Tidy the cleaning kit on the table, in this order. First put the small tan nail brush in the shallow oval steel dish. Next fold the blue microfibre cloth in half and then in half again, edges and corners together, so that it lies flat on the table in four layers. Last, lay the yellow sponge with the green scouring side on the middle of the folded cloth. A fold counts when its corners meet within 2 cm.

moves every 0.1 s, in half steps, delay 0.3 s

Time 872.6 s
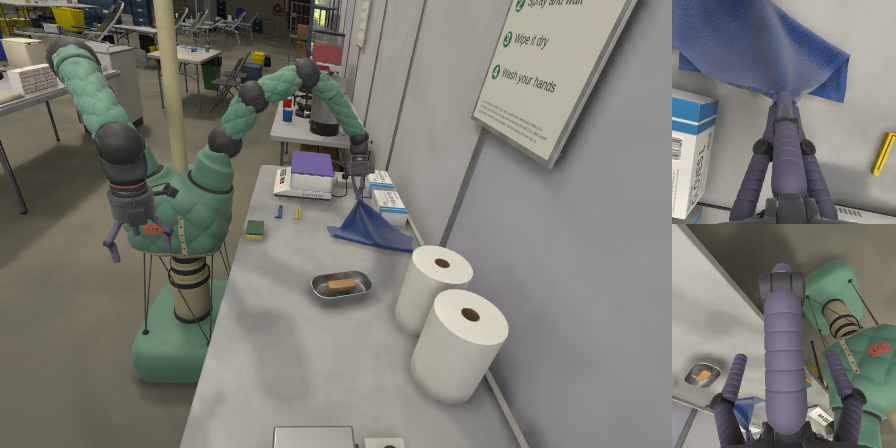C531 R407630404500600500400500493102e351548468 L546659559517588456435476428007e477545556

L438534459505460504500
L444548479505466504500
L454556498505474504500
L465560512501480503500
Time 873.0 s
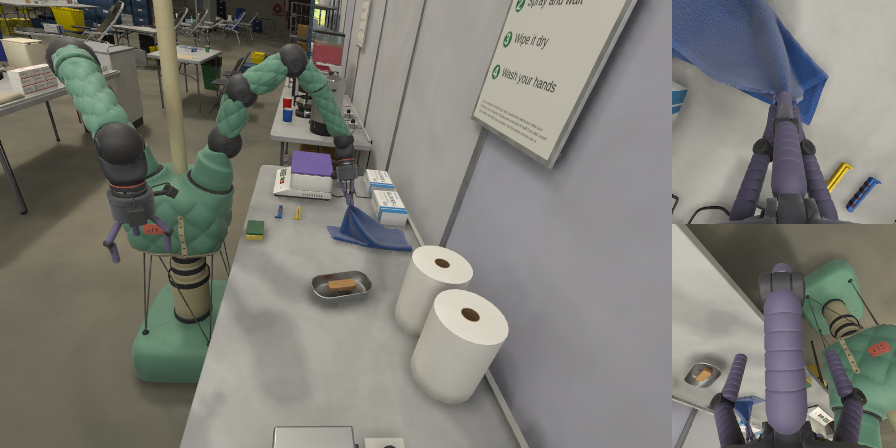C531 R407630404500600500400500493102e351548469 L535661547526590464456478413007e467538549

L473560518501486503500
L474558523502488501500
L476558522502490501500
L475558524504490501500
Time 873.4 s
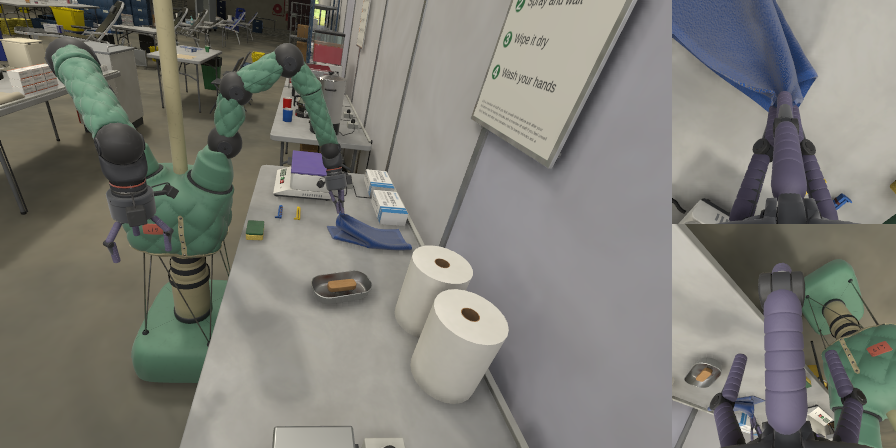C531 R407630404500600500400500493102e351548469 L528671546530591470471479407007e468541549

L478556522503490503500
L479552520503490503500
L482538517501492503500
L488520511
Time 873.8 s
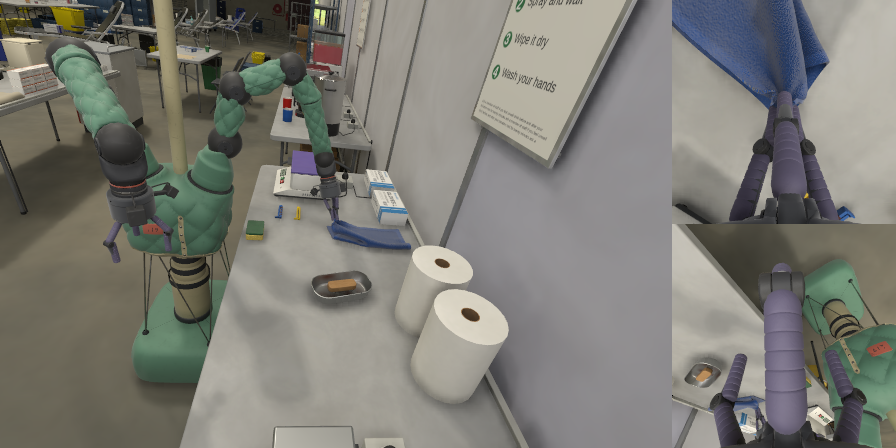C531 R407630404500600500400500493102e351548469 L524683550530592474478480405007e471548551

hold
L497498501
hold
hold
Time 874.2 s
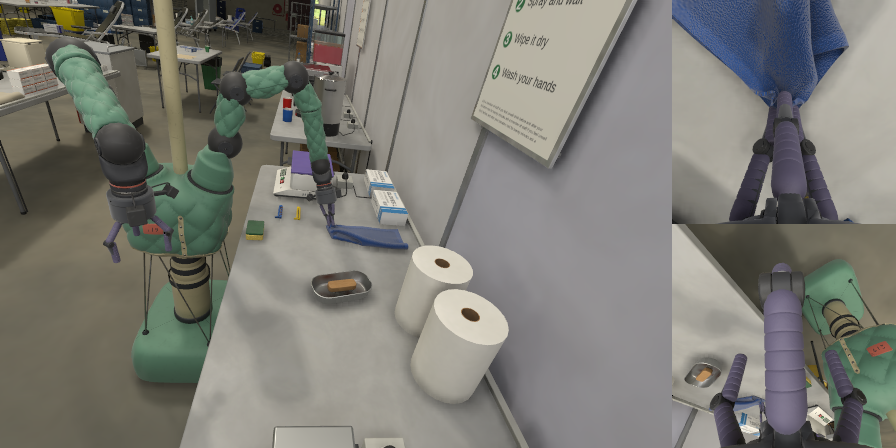C531 R407630404500600500400500493102e351548469 L522688552530592475481480404007e472552552

L497498501500500500534
hold
hold
L499496502
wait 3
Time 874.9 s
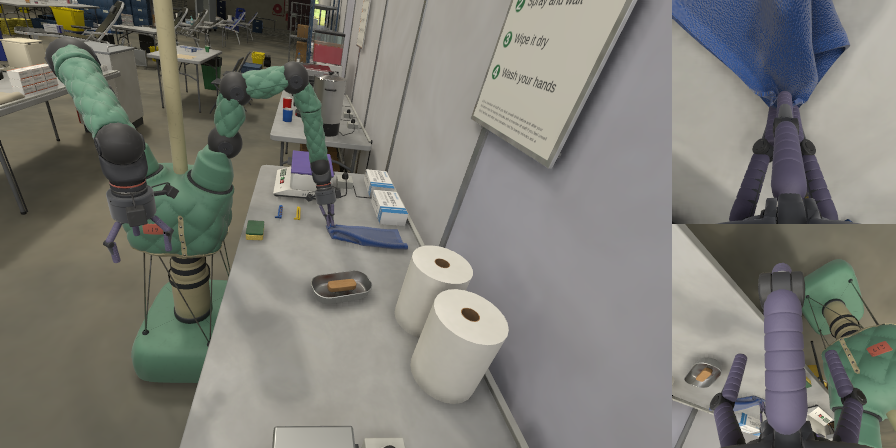C531 R407630404500600500400500493102e351548469 L521688552530592475481481404015e472552552

hold
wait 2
L494472504e494480498
L491446508498498499500e484460497
L501420509495486503500
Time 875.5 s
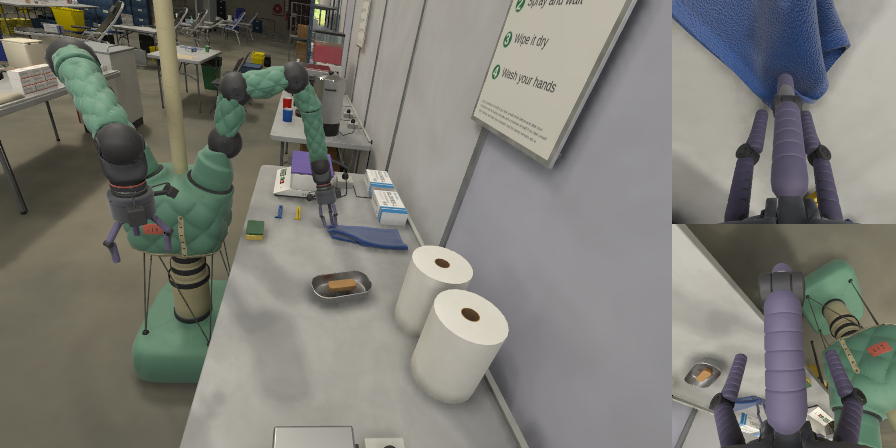C531 R407630404500600500400500493102e351548469 L522688552530592476481481404041e472552552

L519416506489472507500
L555438499482452515500
L583464491476436522500
L599486486475426524500
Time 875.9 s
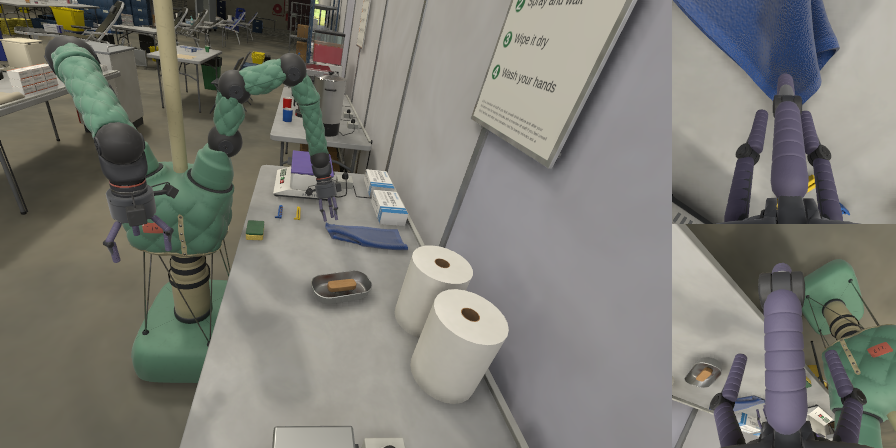C531 R407630404500600500400500493102e352547468 L522678553531592475488478403041e469543551

L602494485480424523500
L593494486485428520500
L582494487492436518500
L573494488496442518500
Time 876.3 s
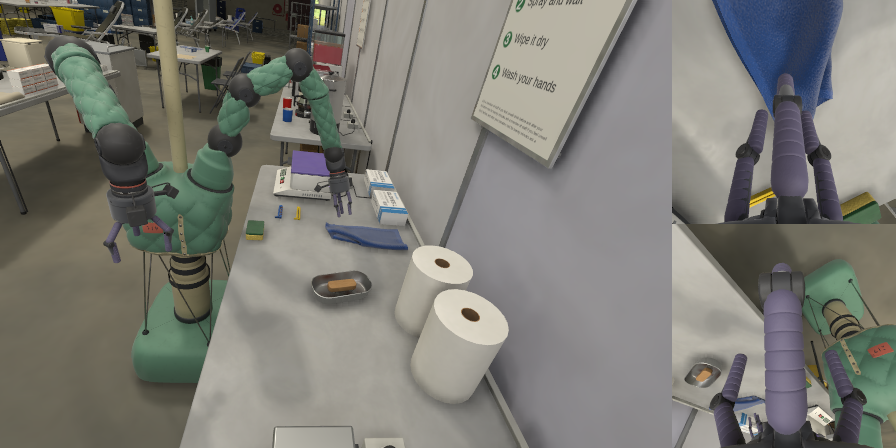C531 R408630404500600500400500493102e352547468 L537674551528593475529467410041e477542551

L570494491499446516500
L568494491501448515500
L566494490501448517500
L566494490503448518500
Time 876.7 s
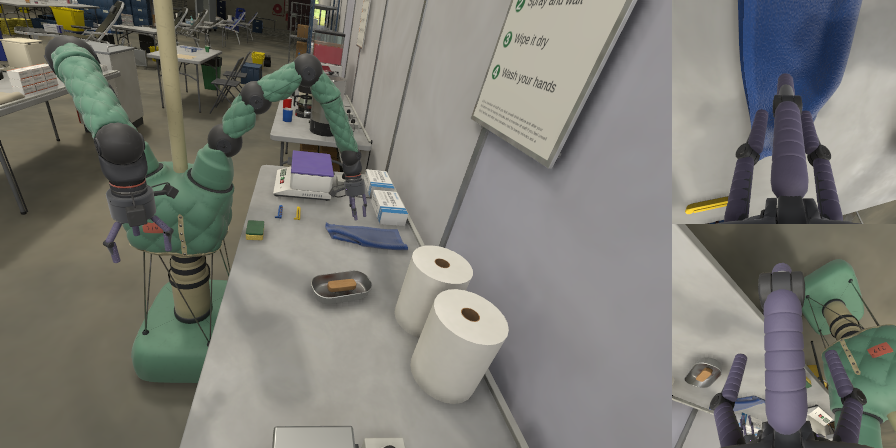C531 R407630404500600500400500493102e351547468 L551673549526595482562469428041e484545550

L575494491502442520500
L581494491504436520500
L592494488505430523500
L599496486505424525500
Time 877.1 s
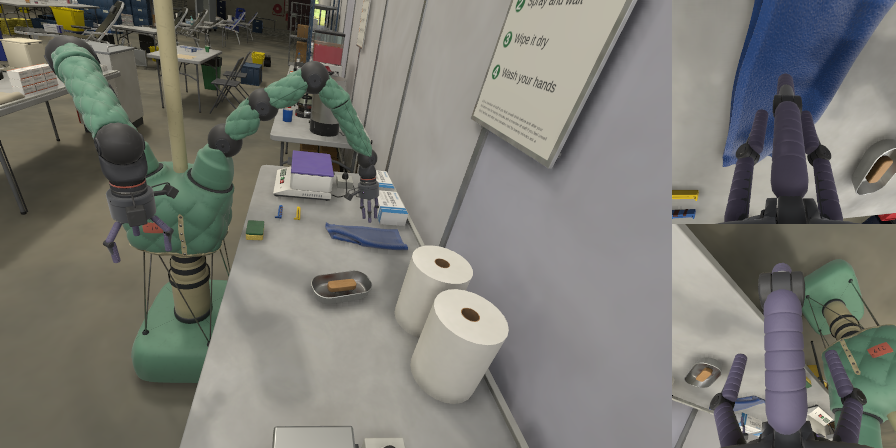C531 R407630404500600500400500493102e351547468 L563673547520598490584478450041e490551547

L601500489505426525500
L592508490504438520500
L583516496501454515500
L570522500501470509500
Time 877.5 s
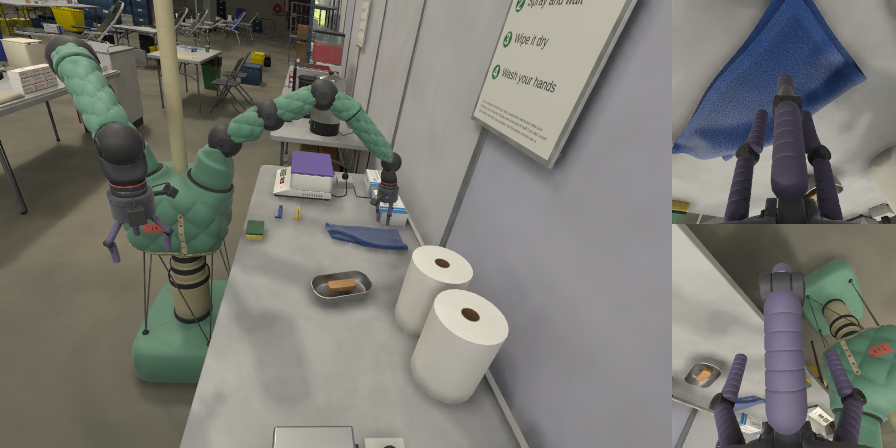C531 R408630404500600500400500493102e351547468 L580673544507600498599492489041e501566544

L556526502
L535520503500494500500
L516510501
hold
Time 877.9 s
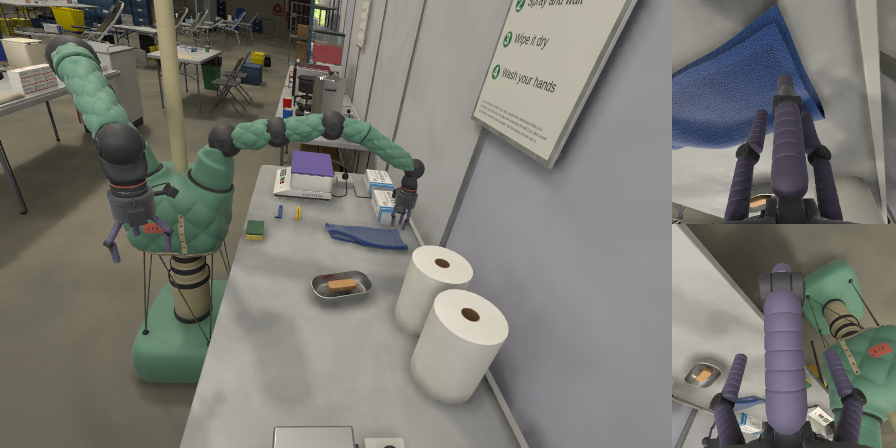C531 R408630404500600500400500493102e351547468 L593677544499600500599501511041e509589543

hold
hold
L473492498
L447486495
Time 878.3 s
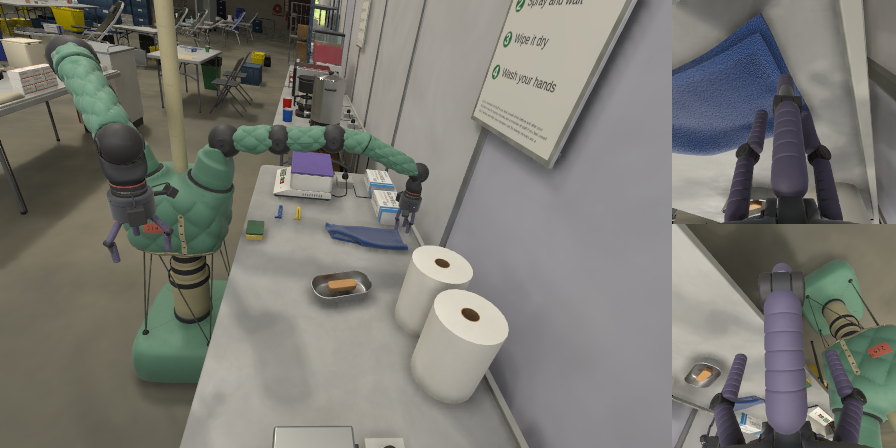C531 R407630404500600500400500493102e351547468 L595679544500600500599500511041e511595543

L413478490
L392474488
L375478482
L368482480
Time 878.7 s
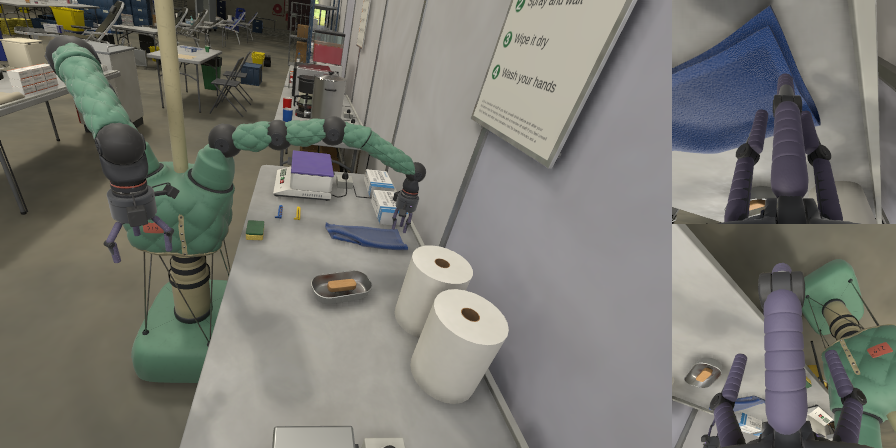C531 R408630404500600500400500493102e351547468 L589677543500600500599500511041e508582543

L362490478
L360494477
L361500475
L361502473
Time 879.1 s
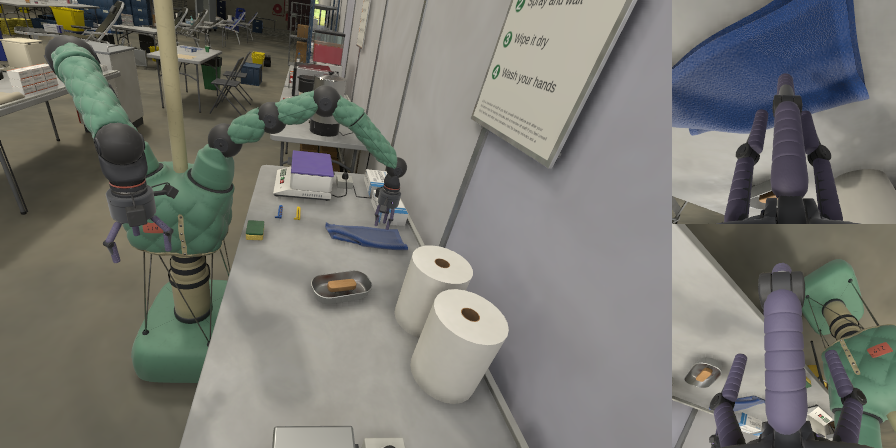C531 R407630404500600500400500493102e351547468 L565675539501600500599499511041e497560542

L363504474
L367504475
L384504477
L407502482
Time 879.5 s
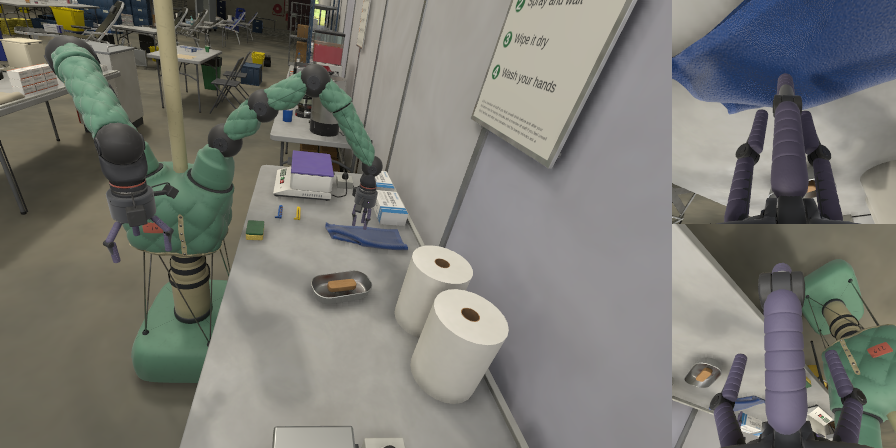C531 R407630404500600500400500493102e351547468 L544675535501600500599499511041e487547540

L439500488
L466498495
hold
hold
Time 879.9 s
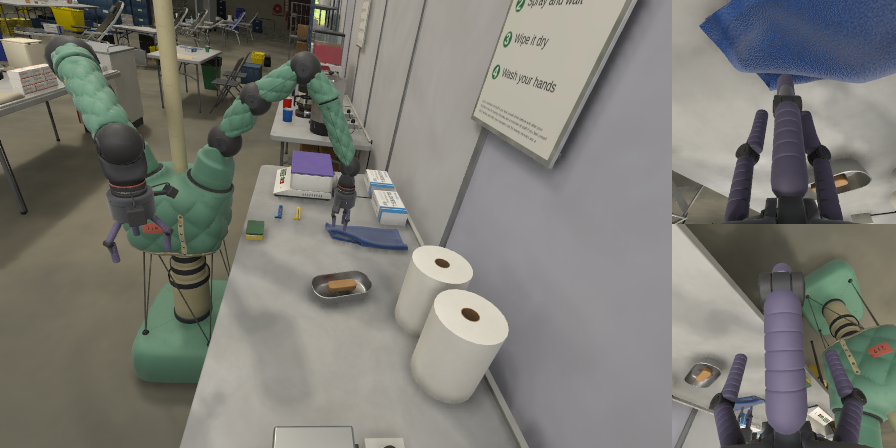C531 R407630404500600500400500493102e351547468 L527676531501600500599499511041e481541539

hold
L501522492
L502546482
L502564480
L502560486
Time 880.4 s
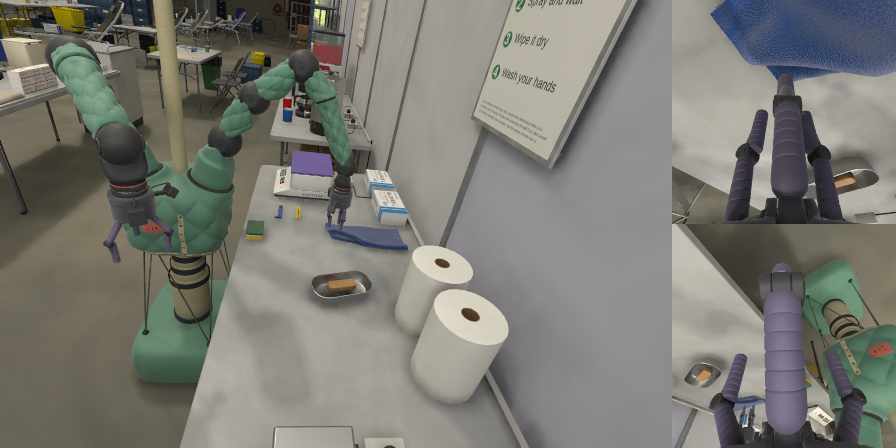C531 R408630404500600500400500493102e351547468 L526677531500600500599500511041e480541539

L497546489
L494530485
L489516475
L488506467
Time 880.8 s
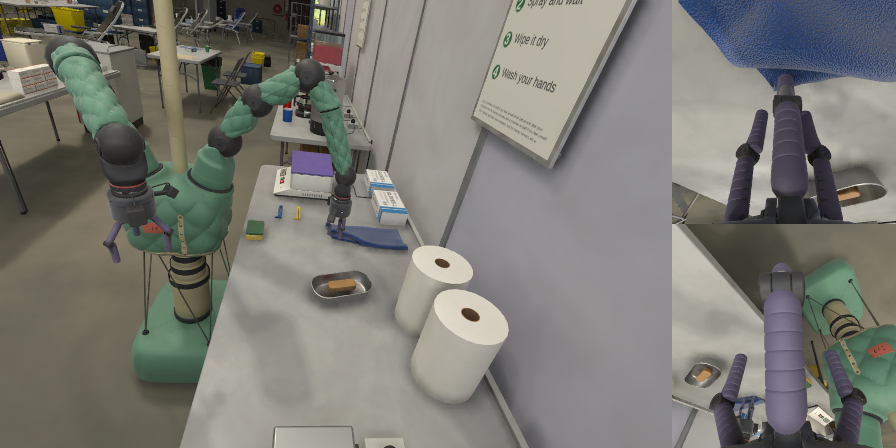C531 R408630404500600500400500493102e351547468 L526687528500600500599500511041e487549537

L486498460
L485496457
L482496458
L482498458
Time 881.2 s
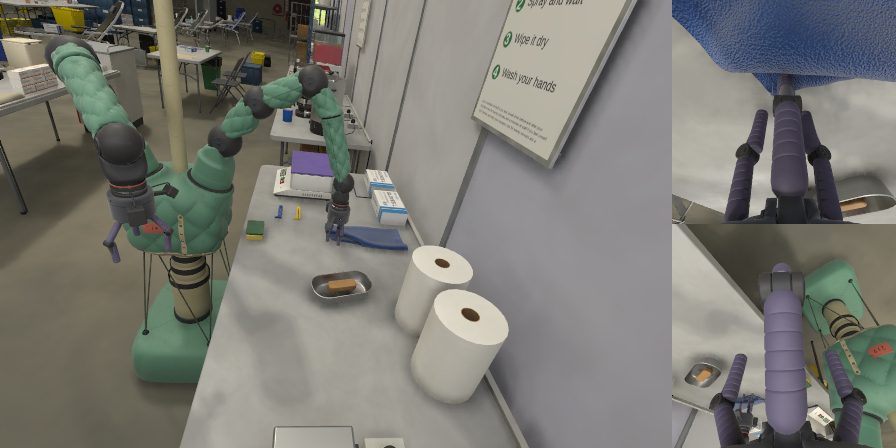C531 R407630404500600500400500493102e351547468 L525690523500600500599500511041e488550535

L483498456
L485492457
L485472461
L487450468
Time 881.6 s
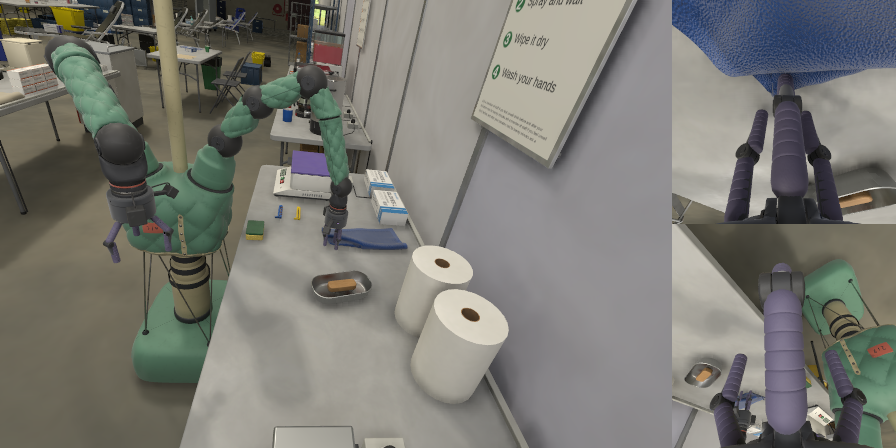C531 R407630404500600500400500493102e351547468 L523690516500600500599500511041e487550531

L490436478
L494436487
L497454495
hold
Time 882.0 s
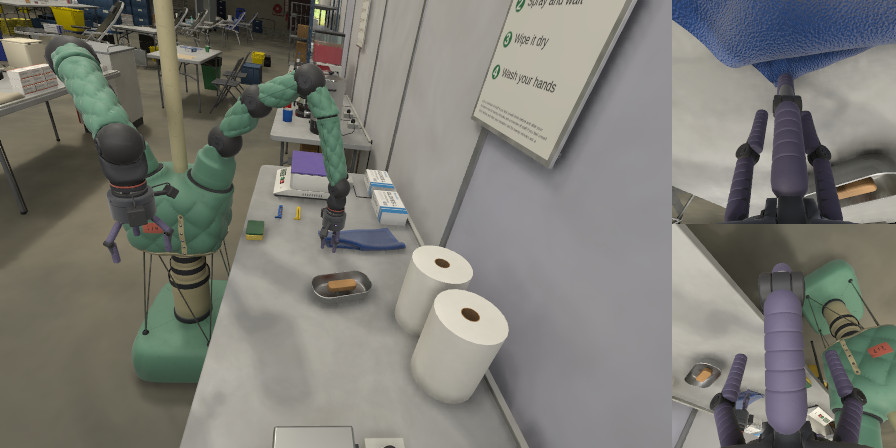C531 R408630404500600500400500493102e351547468 L521686509500600500599500511041e483546530

hold
L497496501
hold
L496496505
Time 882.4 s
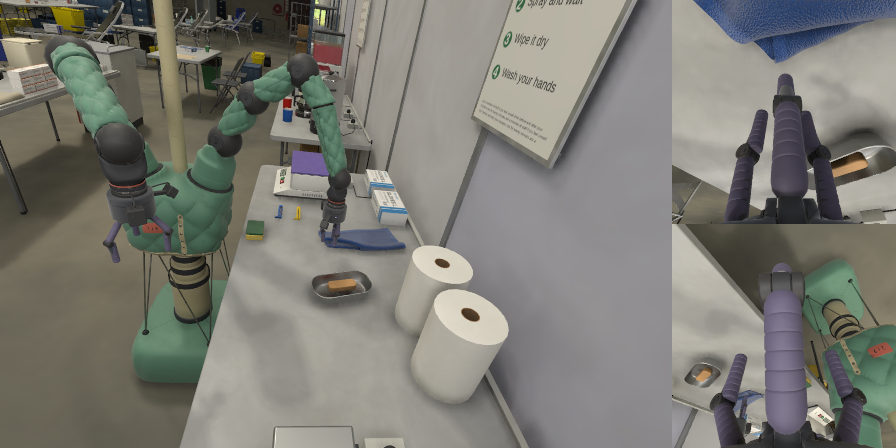C531 R407630404500600500400500493102e351547468 L520679508500600500599500511041e480543530

L494498525500512500500
L490498551500524500500
L484500581500540500500
L481500597500548500500
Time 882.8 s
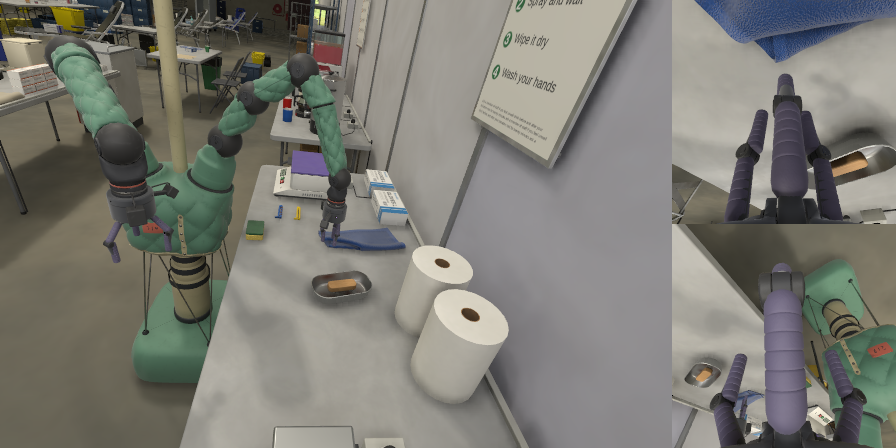C531 R407630404500600500400500493102e351547468 L520679509500600500600500508041e480543531

L478502606500554500500
L480502605500552500500
L481500589500546500500
L486500569500534500500
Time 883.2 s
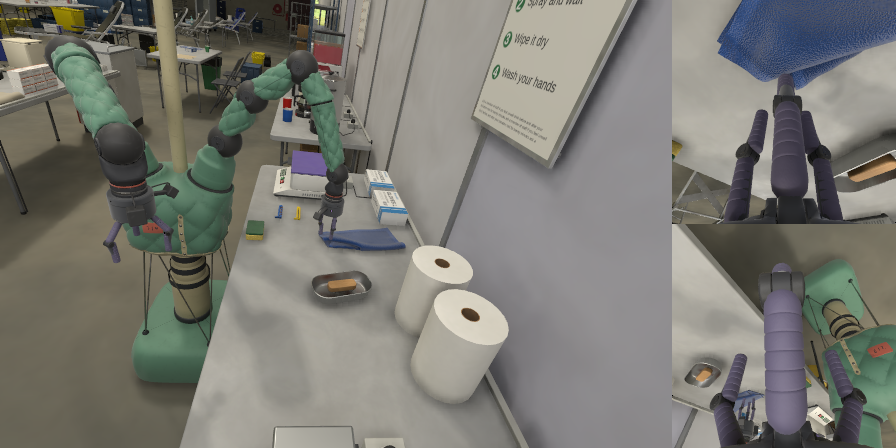C531 R407630404500600500400500493102e351547468 L517680525500600500598500480041e479541537

L491498541500522500500
hold
hold
hold
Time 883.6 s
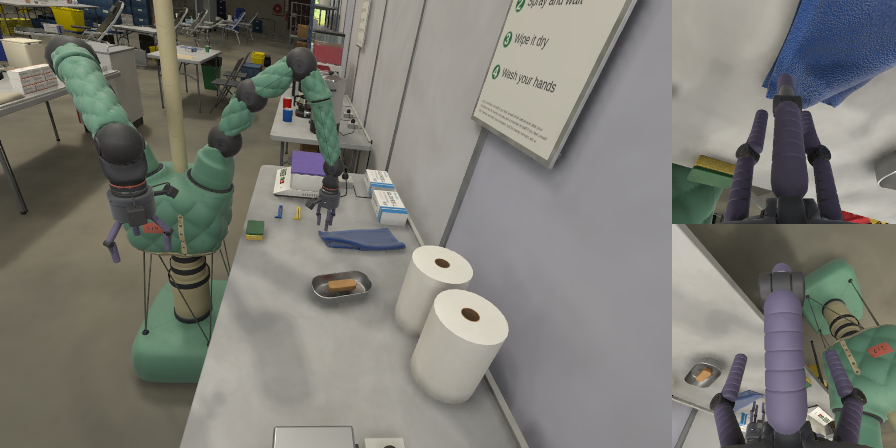C531 R407630404500600500400500493102e351547468 L515680536500600499593500463041e478540541

hold
L501514498501502498500
L504530495501506498500
L502544492501508498500
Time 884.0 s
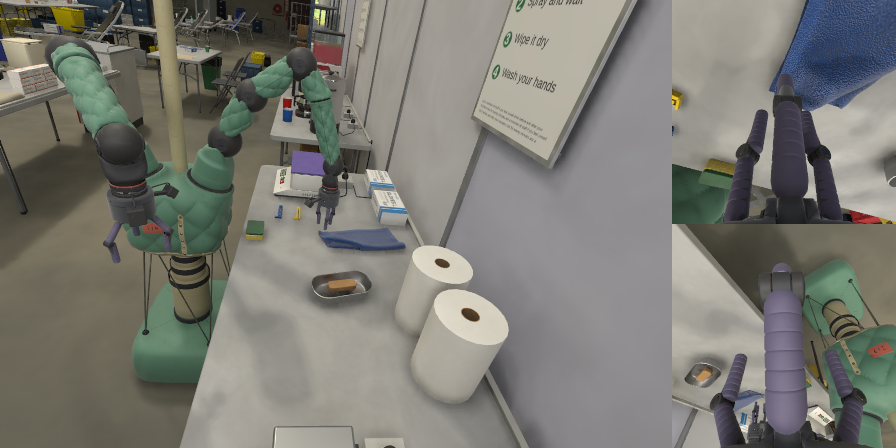C531 R407630404500600500400500493102e351547468 L515680537500600500592500461041e478540541

L502544494500508500500
L501538496
L500530500
L499518502
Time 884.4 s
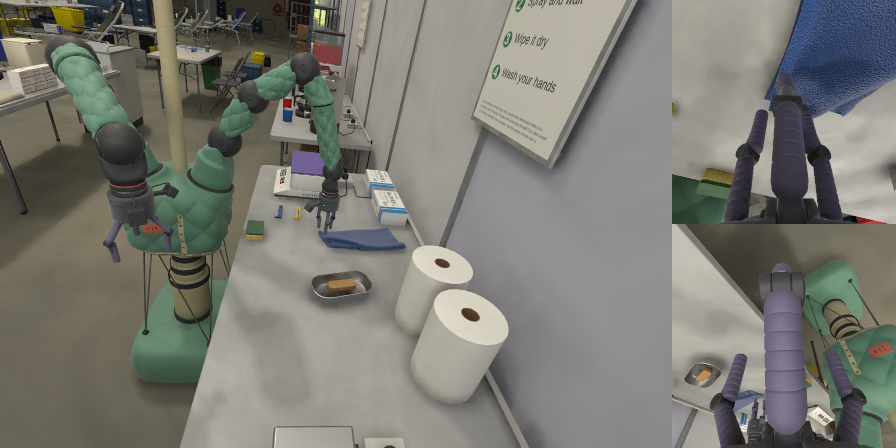C531 R408630404500600500400500493102e351547468 L515687535500600500591500458041e482544541

hold
L497502501
hold
hold
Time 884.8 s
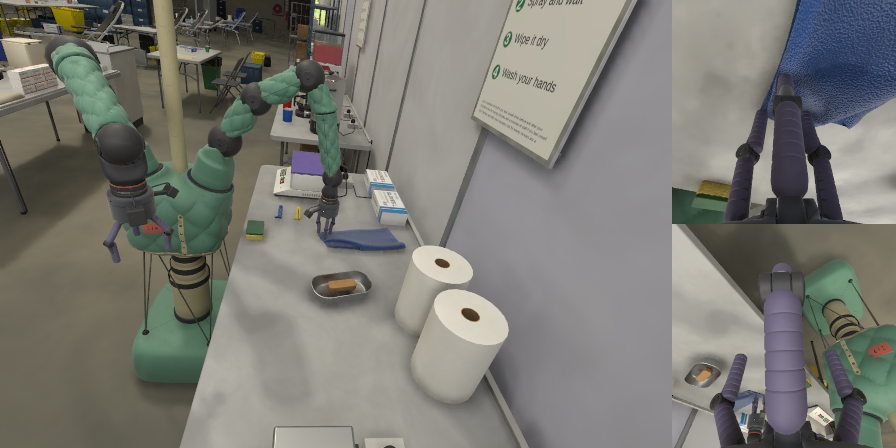C531 R407630404500600500400500493102e351547468 L516691535500600500590500457041e485548540

L497500501500500500490
L497500501500500500490
L497500501500500500490
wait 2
L495502503502500501490
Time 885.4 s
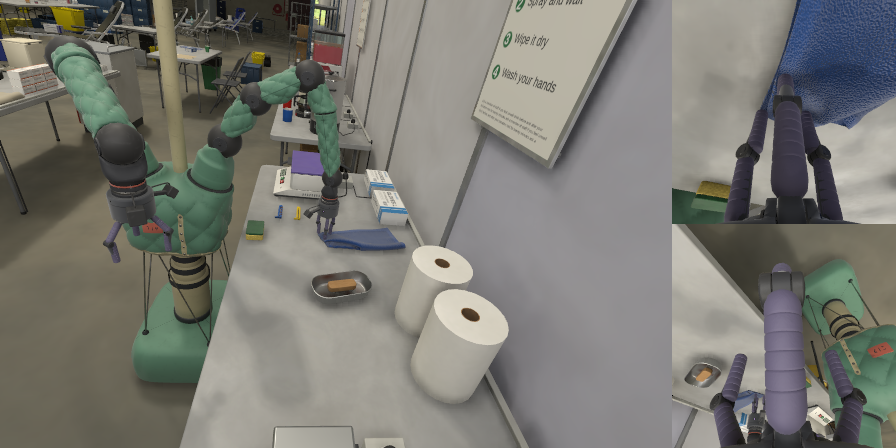C531 R407630404500600500400500493102e352547468 L516691535501600500590499457040e485548540

L495502503502500501490
L495502503500500500490
L495502503500500500490
L497502503499500502491
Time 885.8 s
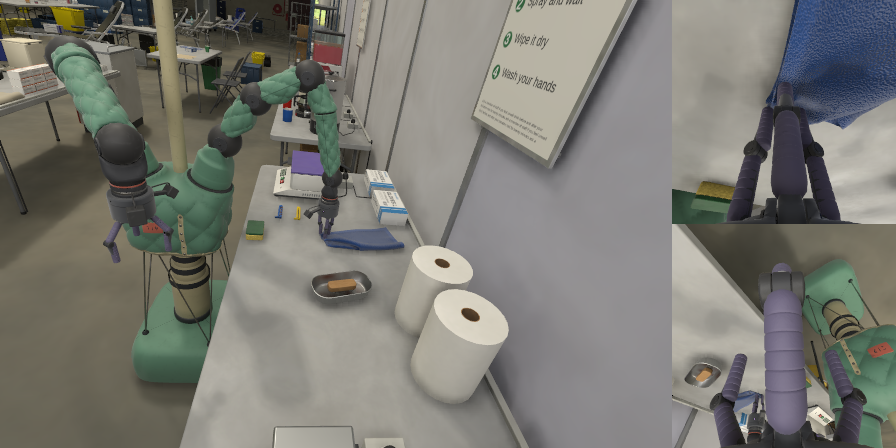C531 R407630404500600500400500493102e352547468 L516691535501600501590499457023e485548540

L497500503499500502493
L497500503499500502494
L497498501500500500494
L501478498500500500494
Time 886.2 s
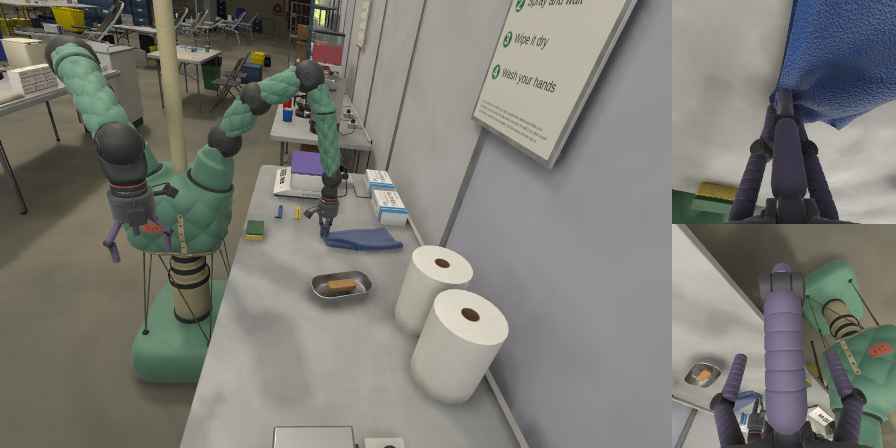C531 R407630404500600500400500493102e352547468 L516691535501600500590500457012e485548540

L504456493
L511434487
L513424481
L517420474
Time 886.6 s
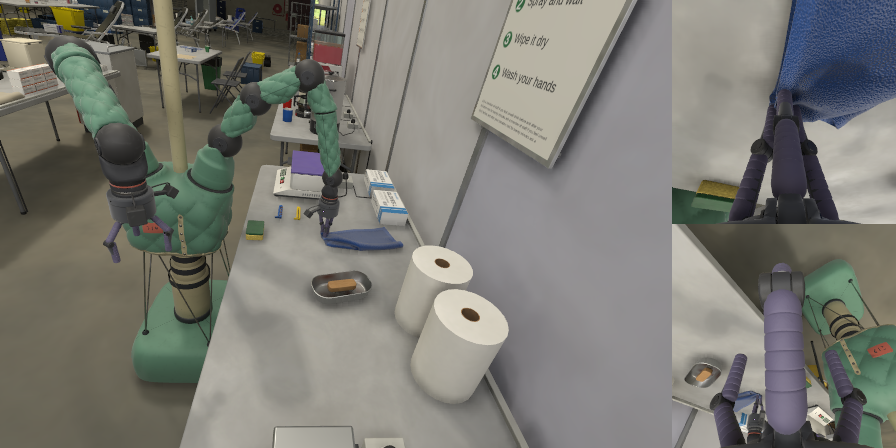C531 R408630404500600500400500493102e352547468 L516688534501600500590499457010e484546540

L519418468
L522420465
L523420463
L519428468
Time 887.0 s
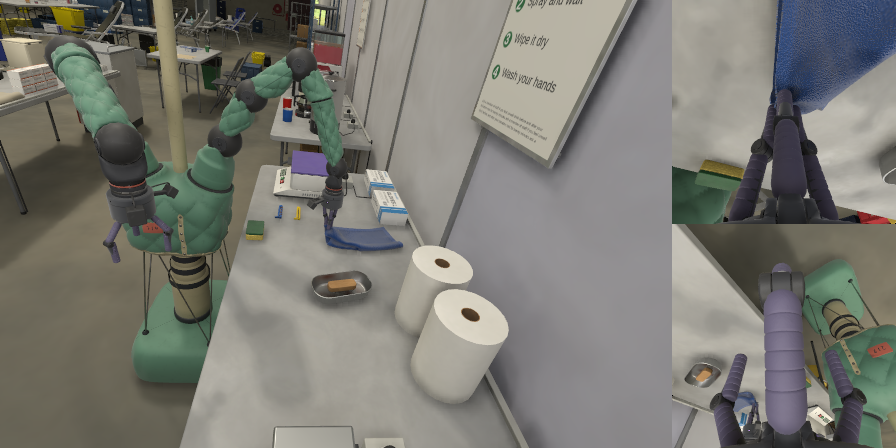C531 R407630404500600500400500493102e351547468 L519675530501600500590499457010e476538539

L515438473
L508460484
hold
hold
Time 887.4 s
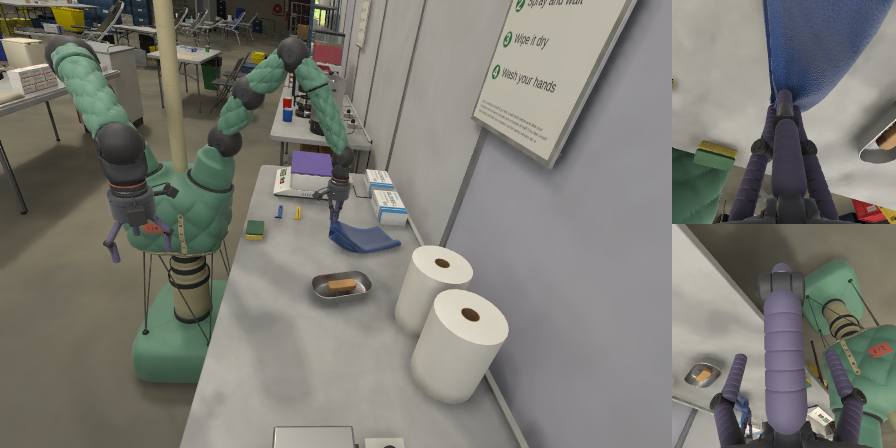C531 R407630404500600500400500493102e351547468 L523663524501600500590500457010e470533539

hold
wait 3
L499498504
hold
hold
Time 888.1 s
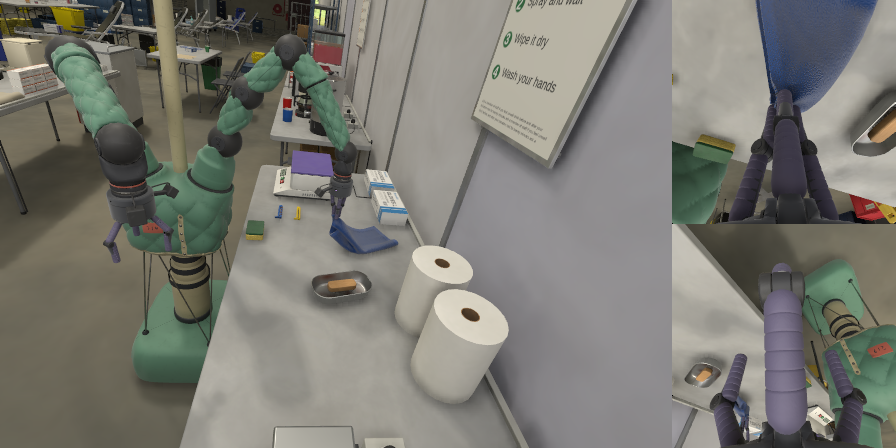C531 R407630404500600500400500493102e351547468 L523661523501600500590500457010e469532539

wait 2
L507476498
L515456494
L524438491
L524434491
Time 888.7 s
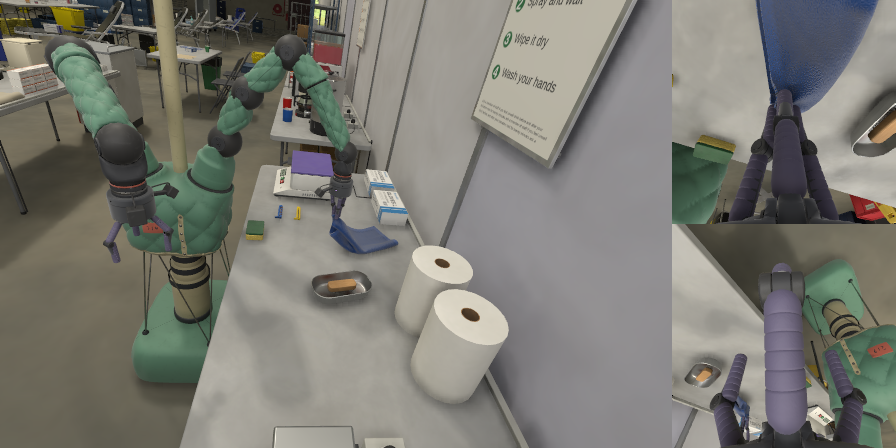C531 R407630404500600500400500493102e351547468 L524661523500600500590500457010e469532539

L526432492
L526432492
L523438493
L521446492
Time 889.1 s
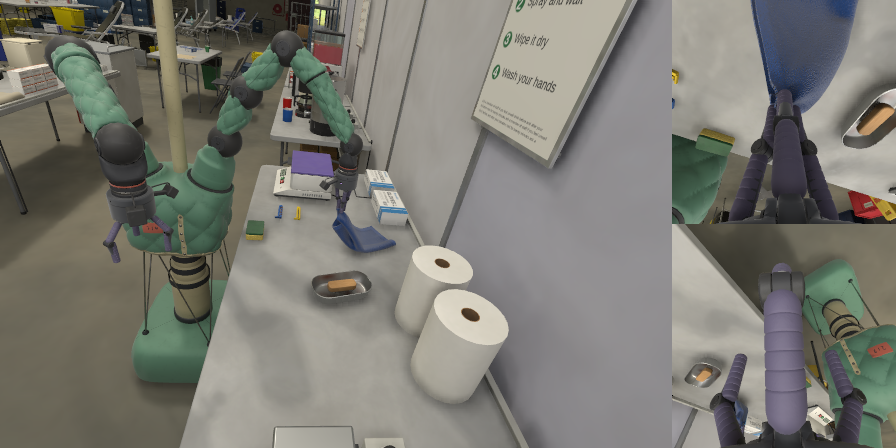C531 R407630404500600500400500493102e351547468 L528651522501600500590499457010e466530539

L512464496
hold
hold
hold
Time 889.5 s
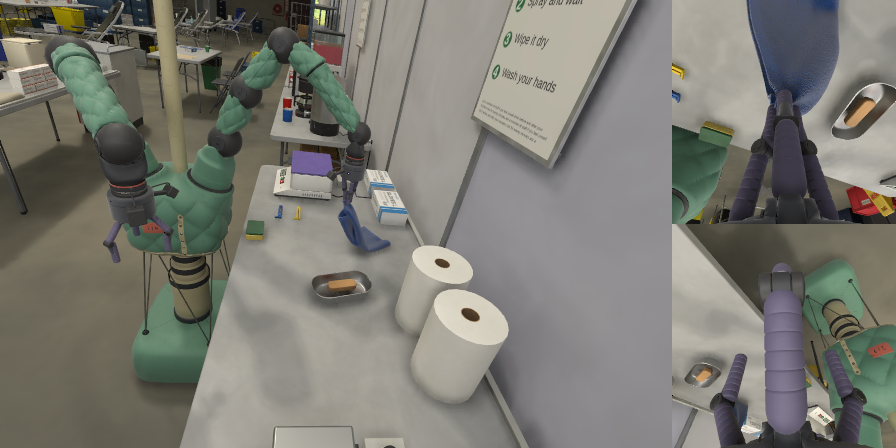C531 R407630404500600500400500493102e351547468 L532642520501600500590500457010e464528539

hold
hold
hold
hold
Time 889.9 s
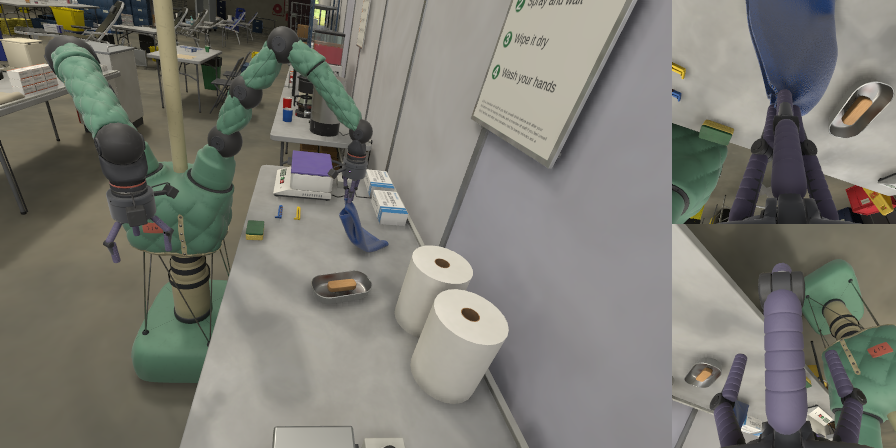C531 R407630404500600500400500493102e351547468 L532641520500600500590500457010e464528539

hold
L481510494500498500500
L463524486
L443538475500496500500
L437542473500494500500
L433546472500494500500
L435548474500494500500
L437550479
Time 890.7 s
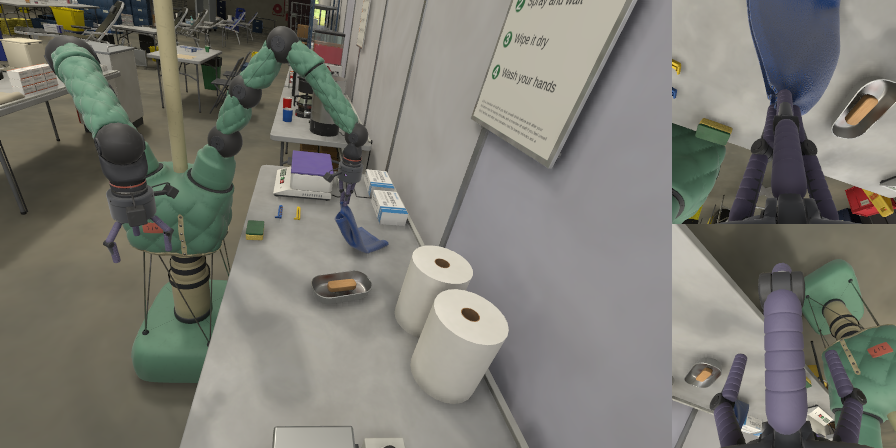C531 R407630404500600500400500493102e351547468 L526646517500600500591500458010e463528539

L442550485498494499500
L444554492498494499500e520508490
L447554495498494499500
L449556500500494500500
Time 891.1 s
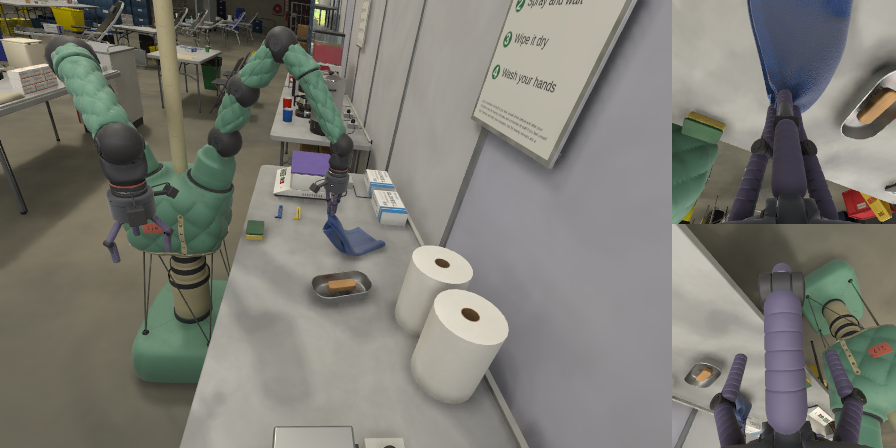C531 R407630404500600500400500493102e352547468 L516655513501600501592500461010e463528538

L454556506500494500500
L456554513500494500500
L459552516500494500500
L462550521500494500500
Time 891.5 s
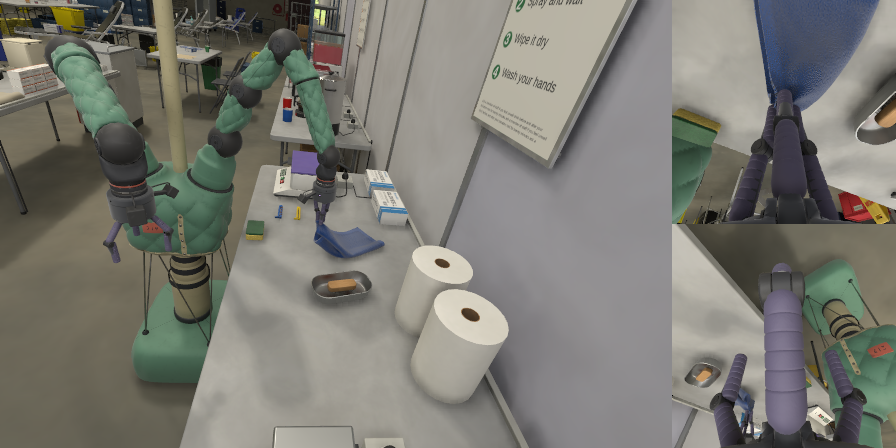C531 R408630404500600500400500493102e352547468 L507665512501600500593500464010e466530536

L463548524500494500500
L464548526500494500500
L466546527500494500500
L468544527
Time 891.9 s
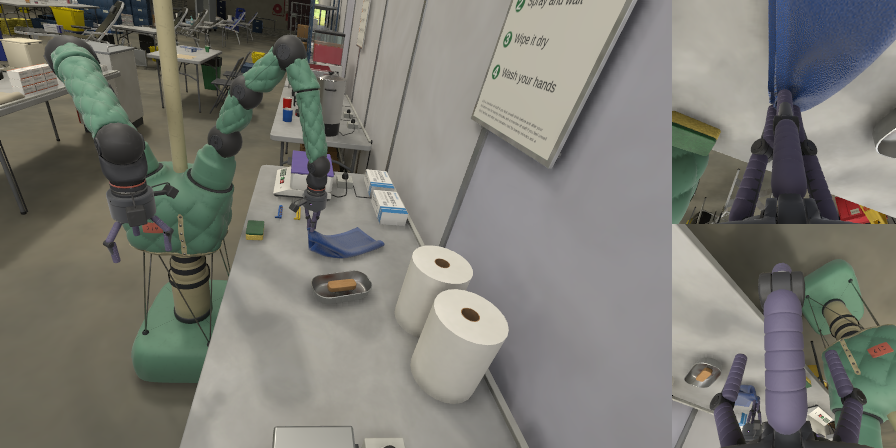C531 R407630404500600500400500493102e351547468 L500674514500600501595500468010e471534535

L470538528500496500500
L472532529500496500500
L475528530
L478526529500496500500
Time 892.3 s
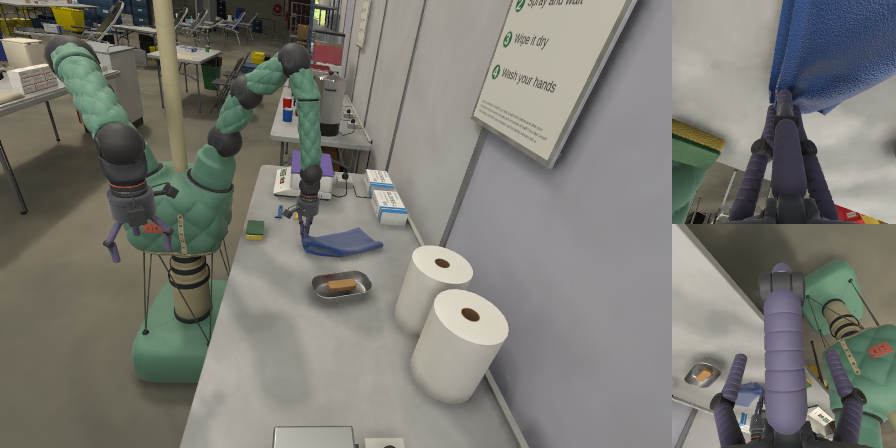C531 R407630404500600500400500493102e351547468 L495683518500600501596500470010e474539534

L481522527
L486514518
hold
hold
